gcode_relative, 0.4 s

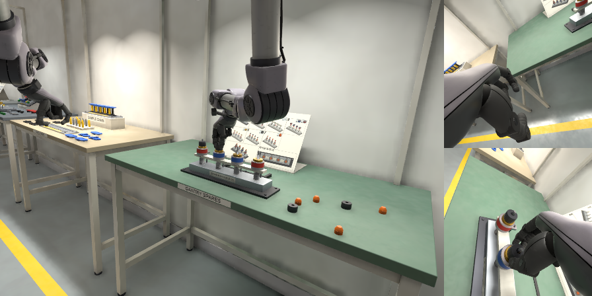R 501 -346 999, 0 1 -100, 100 -1 0, 23, tips 14 29 124, 22 67 126, 5 67 125, -12 42 56, -28 40 52. L 628 250 1066, 0 0 -100, -74 68 0, 26, tips 16 -18 109, 23 -75 110, 5 -43 74, -11 -40 66, -27 -38 59. Base. Camera -463 45 1235, 90 -38 -23, -38 -93 5

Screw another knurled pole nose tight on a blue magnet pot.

T1 G91 G1 X0.3 Y0.4 Z0.2 A0.0 B-0.3 C-10.2 S7.9
T1 M100 (thumb) 0.2 -4.3 2.0
T1 M100 (middle) 0.0 1.6 1.1
T1 M100 (ring) -0.1 1.9 -0.7
T2 G91 G1 X0.0 Y0.0 Z0.0 A0.0 B0.0 C0.0 S26.3
